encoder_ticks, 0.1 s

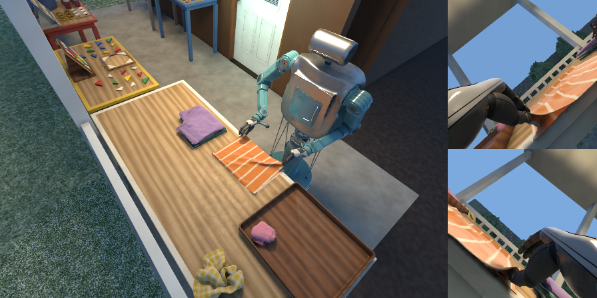R joints 0 40 -47 108 -85 -43 113, 442 -179 841, 78 12 -61, 61 10 79, 39, tips 15 20 124, 21 74 125, 4 74 125. L joints -28 -1 -8 120 24 -4 -29, 395 149 854, 71 -11 -70, -69 10 -72, 0, tips 13 -38 126, 19 -50 125, 4 -48 126. Torso joints 328. Base. Camera 1215 565 1970, -41 -49 -77, -80 60 4
2052,2506,1509,3275,1082,1557,3339,39,15,20,124,21,74,125,4,74,125,1731,2036,1954,3413,2323,2003,1713,0,13,-38,126,19,-50,125,4,-48,126,328,0,0,2048

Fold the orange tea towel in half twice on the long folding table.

2046,2509,1509,3278,1083,1555,3339,31,15,24,124,21,69,125,4,69,125,1731,2036,1954,3413,2323,2003,1713,0,17,-63,116,19,-36,120,5,-40,121,328,0,0,2048
